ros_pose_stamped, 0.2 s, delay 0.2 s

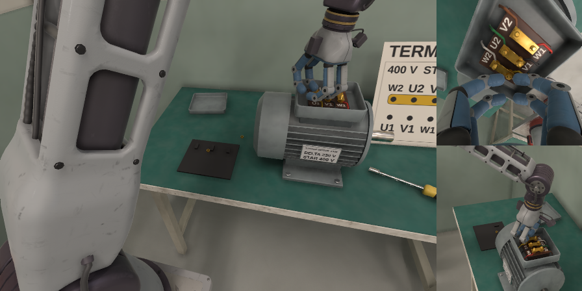R 794 -285 233, -5 13 -99, -79 -61 -4, 12, tips 19 -14 130, 18 14 131, -18 14 131, -18 -13 131. Base. Camera 275 -215 535, 70 23 -68, 25 -96 -7
pose: {position: {x: 0.7942, y: -0.2855, z: 0.2333}, orientation: {x: -0.896, y: 0.439, z: 0.052, w: 0.047}}
gripper: {position: 0.0119}
thumb: {thumb_x: 0.0186, thumb_y: -0.0140, thumb_z: 0.1304}
index: {index_x: 0.0184, index_y: 0.0139, index_z: 0.1310}
middle: {middle_x: -0.0184, middle_y: 0.0136, middle_z: 0.1308}
ring: {ring_x: -0.0184, ring_y: -0.0134, ring_z: 0.1307}
base: {forward: 0.0000, left: 0.0000, turn_left: 0.000}

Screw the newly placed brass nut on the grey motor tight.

pose: {position: {x: 0.7874, y: -0.2965, z: 0.2337}, orientation: {x: -0.990, y: 0.087, z: 0.076, w: -0.085}}
gripper: {position: 0.0120}
thumb: {thumb_x: 0.0186, thumb_y: -0.0140, thumb_z: 0.1303}
index: {index_x: 0.0184, index_y: 0.0141, index_z: 0.1309}
middle: {middle_x: -0.0184, middle_y: 0.0138, middle_z: 0.1310}
ring: {ring_x: -0.0184, ring_y: -0.0136, ring_z: 0.1309}
